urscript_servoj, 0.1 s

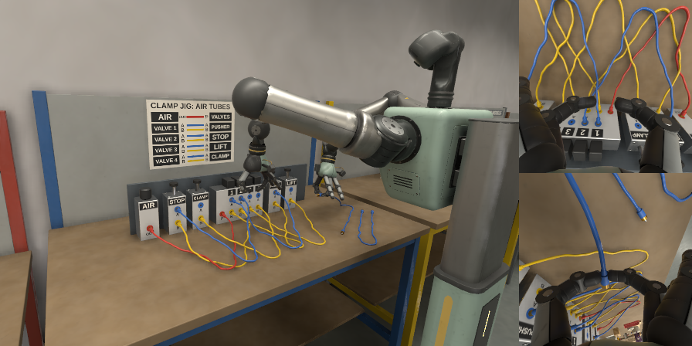R joints 109 17 -116 106 -50 20 12, 456 27 127, -12 26 -96, -97 16 17, 6, tips 0 -14 127, 23 103 129, 0 10 130, -23 102 130. L joints 128 63 -124 116 -80 11 50, 476 360 190, 8 0 -100, 0 100 0, 24, tips 0 22 129, 23 -103 129, 0 -20 131, -23 -102 130. Torso joints 762. Base. Camera -400 934 527, 80 -55 -25, -55 -83 4
servoj([1.9111, 0.2946, -2.0166, 1.8455, -0.8786, 0.3480, 0.2136]) # right
rq_move(242) # right
set_thumb([0.000, -0.014, 0.127]) # right
set_index([0.023, 0.103, 0.129]) # right
set_middle([0.000, 0.010, 0.130]) # right
set_ring([-0.023, 0.102, 0.130]) # right
servoj([2.2345, 1.1024, -2.1701, 2.0315, -1.3943, 0.1878, 0.8711]) # left
rq_move(207) # left
set_thumb([0.000, 0.022, 0.129]) # left
set_index([0.023, -0.103, 0.129]) # left
set_middle([0.000, -0.020, 0.131]) # left
set_ring([-0.023, -0.102, 0.130]) # left
set_torso([0.762])
set_base([0.000, 0.000, 0.0000])

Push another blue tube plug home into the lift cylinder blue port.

servoj([1.8719, 0.3241, -1.9828, 1.7863, -0.8977, 0.3493, 0.3819]) # right
rq_move(255) # right
set_thumb([0.000, 0.003, 0.116]) # right
set_index([0.023, 0.104, 0.128]) # right
set_middle([0.000, -0.018, 0.108]) # right
set_ring([-0.023, 0.104, 0.128]) # right
set_base([0.000, 0.000, 0.0001])
